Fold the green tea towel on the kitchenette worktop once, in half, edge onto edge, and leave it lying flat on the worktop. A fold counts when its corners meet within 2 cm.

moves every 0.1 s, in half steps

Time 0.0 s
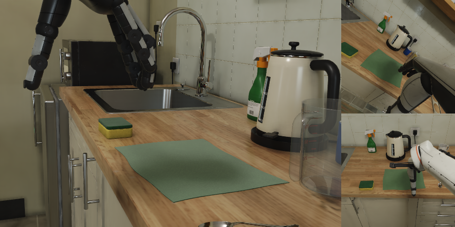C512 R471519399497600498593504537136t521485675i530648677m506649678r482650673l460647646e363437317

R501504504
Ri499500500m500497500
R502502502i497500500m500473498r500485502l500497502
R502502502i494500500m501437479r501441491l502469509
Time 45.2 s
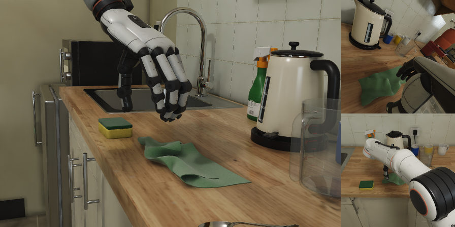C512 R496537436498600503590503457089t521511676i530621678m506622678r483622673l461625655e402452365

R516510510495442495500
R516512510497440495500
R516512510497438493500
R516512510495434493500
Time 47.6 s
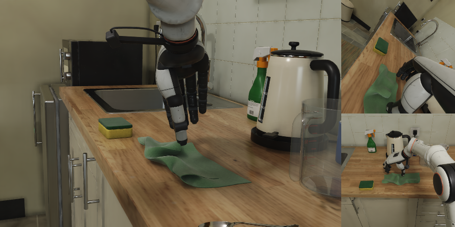C512 R505551443519598500494501600089t521511676i530621678m506622678r483622673l461625655e420457355

R504552501
R502540502
R499528504
R499518504
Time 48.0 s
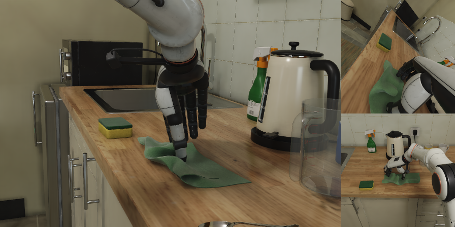C512 R505558443518598500495501600089t521511676i530621678m506622678r483622673l461625655e422459356

R499510504
Rt500501500
hold
hold
R500506510500498502500t501497501i500503501m500503501r500503500l501499501
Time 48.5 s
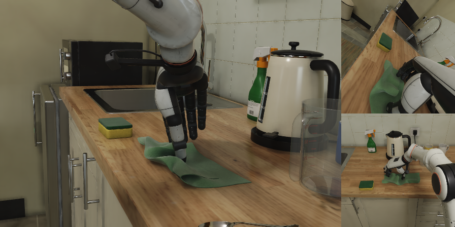C512 R505558443519598500495501600089t521511676i530621678m506622678r483622673l461625655e422459356

R498506518t501491501i500509501m500509501r500509500l500508498
R499504522498498500500t501484500i500514500m500514500r500514500l499512496
R499504522t501479499i499514500m500516500r500515500l499513495
R499504522500498500500t501479497i500514499m500513499r500513500l499511495
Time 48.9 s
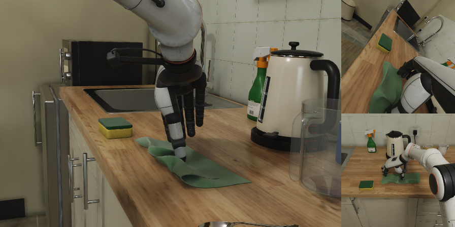C512 R504558446518598499493502600119t521495677i530635678m506636678r483636673l461636652e423461358

R500502518t501484496i500511499
R502502511t501495499l500505498
R503502505t500505501i500501500m500501500
Rt499508503i500498501
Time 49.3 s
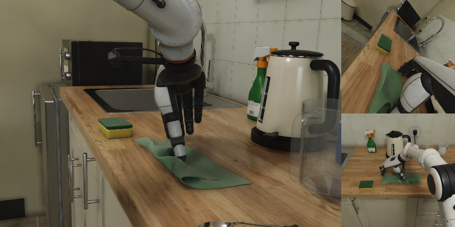C512 R504558448518598499493502600136t522482674i530646677m506643678r483644673l461642648e423462359

Rt499508502
hold
Ri500499500
hold
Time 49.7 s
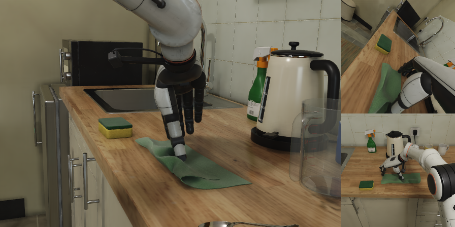C512 R504558448518598499493502600133t521489676i530644678m506643678r483644673l460643648e423462359

R500504502
hold
hold
hold
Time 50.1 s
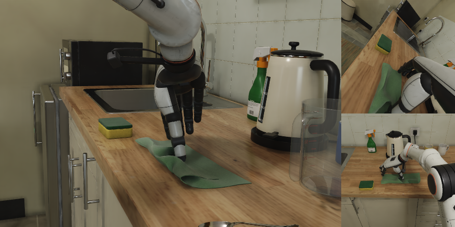C512 R504558448518598499493502600132t521490677i530643678m506643678r483644673l460643648e423462359

R502492502t501500500
R502482498500498500500
R508482483500488500500
R513494468500480500500
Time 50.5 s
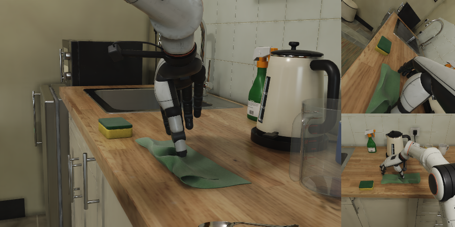C512 R504555446519598500489502599132t522490677i530643678m506643678r483644673l460643648e423461358

R511510466500482502500
R508520471500486502500
R505524485498492502500
R503520496498500502500
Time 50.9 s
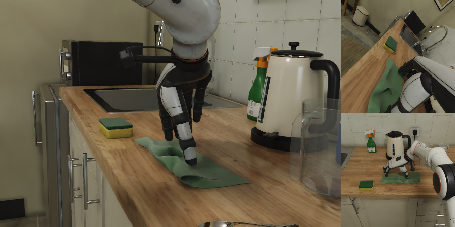C512 R505557439519598502478502597132t522490677i530643678m506643678r483644673l460643648e426462356

R501514506500510502500
R500508508500518502500
R500506510500524500500
R500506510500528500500
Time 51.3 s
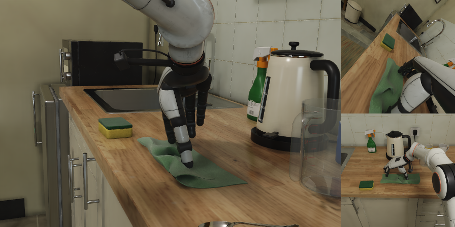C512 R506558441518598500490502599133t520489676i530643678m506643678r483644673l460643648e424461356

R500506508500528500500
R500506508500528500500
R500506508500530500500
R501506506500532500500
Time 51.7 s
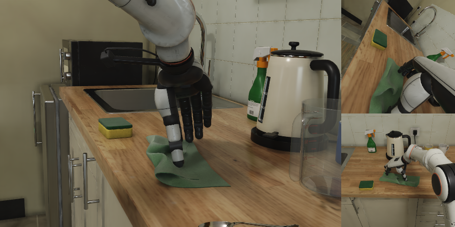C512 R506559442516599496512502599133t520489676i530644678m506643678r483644673l460643648e420458356

R501506504500534500500t502501501
R502506502500534500500
R500506500500534500500
R498506500500536500500
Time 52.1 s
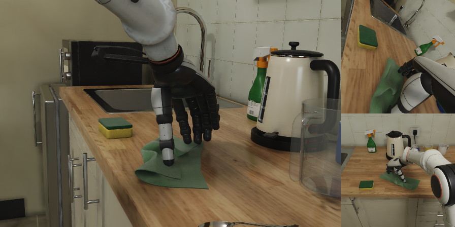C512 R507558442514599492537502593133t520489677i530644678m506643678r483644673l460643648e416455356

R498506500500536500500t503501500
R498506500500534500500i499499500
R496506497498534500500t503501500
R497506495498532498500
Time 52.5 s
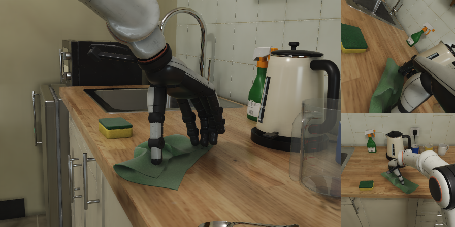C512 R507558441510599489561503580132t521490676i529644678m506643678r483644673l460643648e412453356

R495506495500534498500
R493504492500534500500
R493504492498534500500
R494504491498534500500i501500500
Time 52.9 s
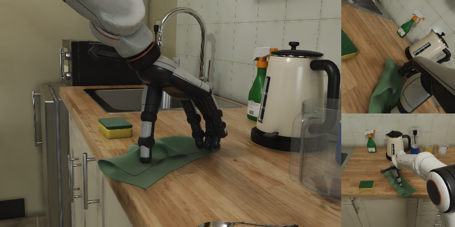C512 R506558439507599487579503561131t522490677i529643678m506643678r483644673l460643648e409451357

R492504490498534500500
R492504490498534500500t501499500
R492506490498532498500
R490506488498530498500
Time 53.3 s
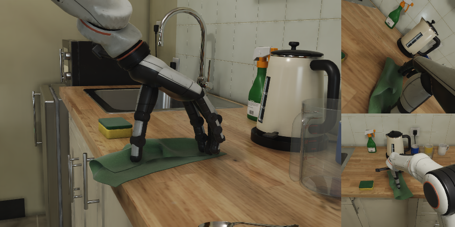C512 R505558436503599487592502539132t522490676i530643678m506643678r483644673l460643648e406451359

R488506487498528500500
R490506490500526500500
R490504490500526500500t501500500
R488506487498524500500
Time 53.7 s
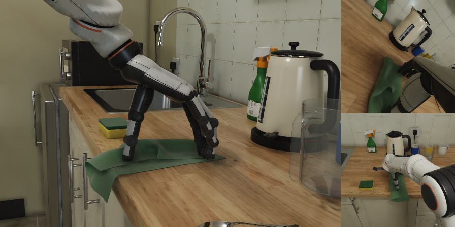C512 R502558432500599487598502519132t522490677i530643678m506643678r483644673l460643648e405451360

R491506492498516500500
Rt500499500
hold
R502506502498500500500
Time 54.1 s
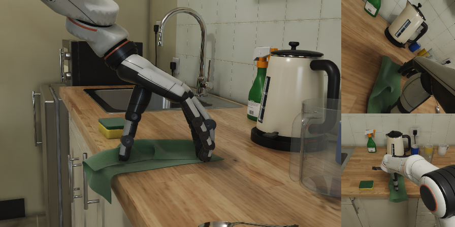C512 R501558431499599487599503512132t522490677i530643678m506643678r483644673l460643648e404451360

Rt500499500
hold
Rt499500500
hold
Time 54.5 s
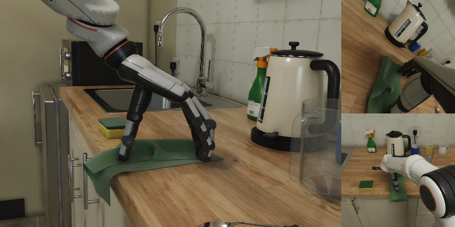C512 R501558431499599487599503512133t522489677i530643678m506643678r483644673l460643648e404451360

hold
hold
hold
Ri499500500
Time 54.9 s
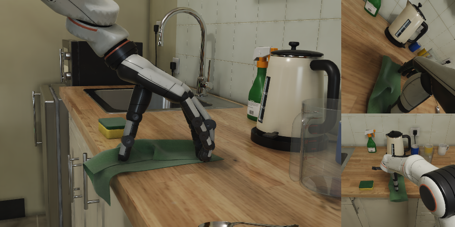C512 R501558431499599487599503512133t521489677i530643678m506643678r483644673l460643648e404451360

hold
R498500502t500503500i500496500m500496500r500497500l500502499
R485484501505502497500t500508500i500490500m500491500r500492500l500498501
R468466497508502493500t500511500i500488500m500488500r500489500l500495503
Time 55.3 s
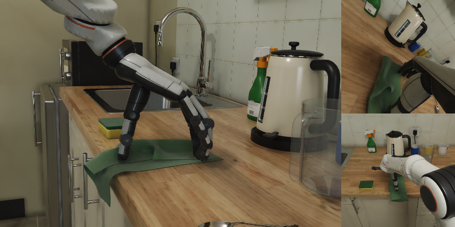C512 R500557431500599488599502511124t521493677i530638678m506639678r483641673l460644647e403449359

R436460485510498484500t500511500i500488500m500488500r500489500
R415466478511496476500t500511500i500488500m500488500r500489500l500495502
R419484479511496478500t500511500i500488500m500488500r500488500l500493503
R436500485508498483500t500510500i500488500m500488500r500488500
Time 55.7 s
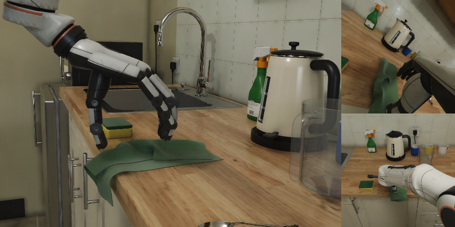C512 R484548427516599497598485513094t521507677i529622678m506624678r483626673l460636651e388441347

R444508484507500485500t500510500i500488500m500488500r500488500l500493503
R442512484506500483500t500509500i500489500m500488500r500488500l501491503
R439532481505500477500t500509500i500495500m500495500r500495500l501487502
R444552484504500470500t500509500i500496500m500495500r500495500l500485501
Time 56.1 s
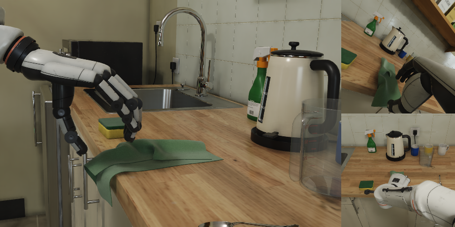C512 R473549424529596502595471512071t521517677i529610678m506610678r483612673l461627655e381439341

R463566492503500468500i500495500r500497500l500487500
R484566501502500470500t501520497i500486498m500492499
R503552505502500472500t500501500i501500500m500499500l500499500
R517532506503500474500t500498500l500499500
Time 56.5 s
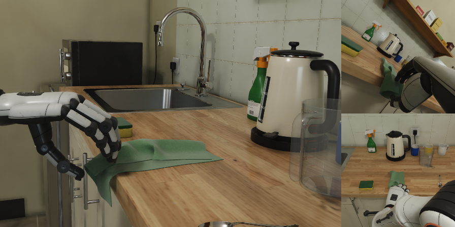C512 R467561422553585505584447511047t522534676i530599677m506604677r483609673l461612655e384443356

R531510509503498478500i500508501
R535496507501500484500
R525484505502500490500
R514478503501500496500
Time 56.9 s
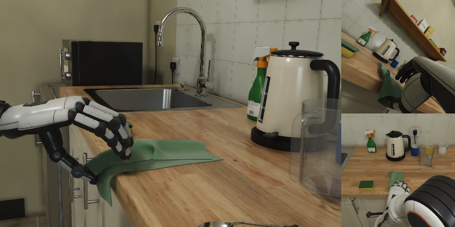C512 R474559423563577507576436510060t521526677i530607678m506607678r483609673l461611655e388446362

R505486503
hold
hold
hold
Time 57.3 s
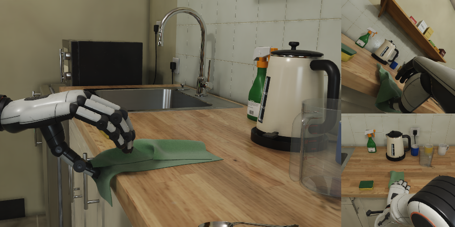C512 R474557423564577507576436510060t521526677i530607678m506607678r483609673l461611655e387446361

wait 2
R497498504t500505500i500496500m500496500r499495500l500496500
R493492503t500506500i500495500
R489494502500500502500m500495500r500495500l500496500
R489500502499500504500t500504500i500495500m500496500r500494500l500496500
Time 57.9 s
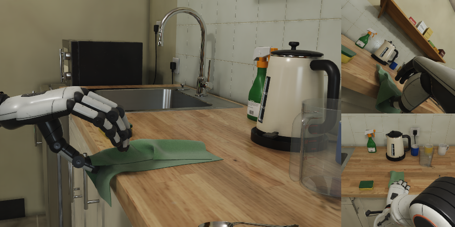C512 R473555423563577507577436510051t522531677i530603678m506603678r482604673l461607655e386445359

R491504502499500506500t500504500i500495500m500496500r500494500l500496500
R491506502m500496500r500495500l500496500
R489512502t500504500i500495500m500496500r500494500l500495500
R489514502498500502500t500504500i500495500m500496500r500494500l500495500
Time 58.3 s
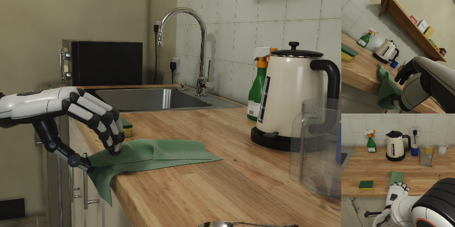C512 R470556422561579506578438510041t522535677i529597678m506598678r482597673l461602655e385444358

Rt500504500m500496500r500494500l500495500
R499504504t500504500i500495500m500496500r500494500l500495500
Rt500504500i500495500m500496500r500494500l500495500
R502500502500500502500t500504500i500495500m500496500r500494500l500495500
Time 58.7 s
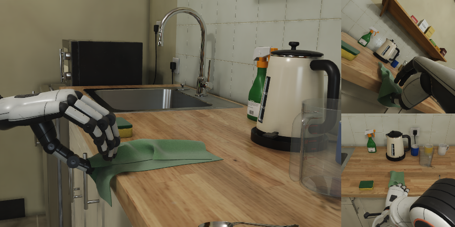C512 R469557423561579506578439511031t522539677i529591678m506593678r482589673l461596655e385444359

R503490496498500508500t499505500i500495500m500496500r500494500l500495500
R504480493499500516500t499505500i500495500m500496500r500494500l500494500
R508472489497500522500t500505500i500495500m500496500r500494500l500494500
R511470488497500524500t500505500i500495500m500496500r500494500l500494500
